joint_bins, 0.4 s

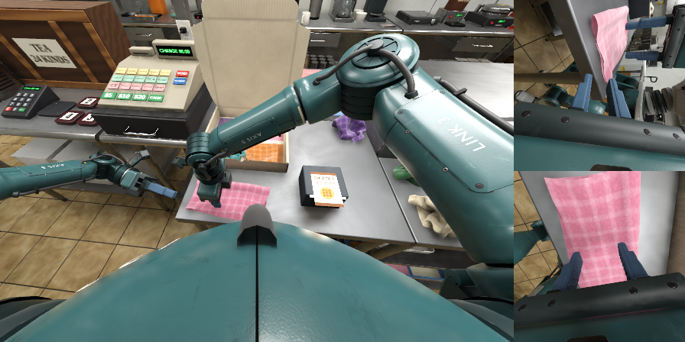R joints 98 -10 -117 90 -88 62 13, 369 114 42, 11 2 -99, 99 -9 10, 56. L joints 72 63 -112 77 -17 74 -62, 382 272 22, -21 -89 -40, -50 -25 83, 24. Torso joints 435. Base. Head 0 52. Camera 105 0 495, 62 0 -79, 0 -100 0

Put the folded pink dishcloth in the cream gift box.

116 113 132 93 142 138 106 130 105 110 133 93 165 157 141 55 128 128 128 128 128 128
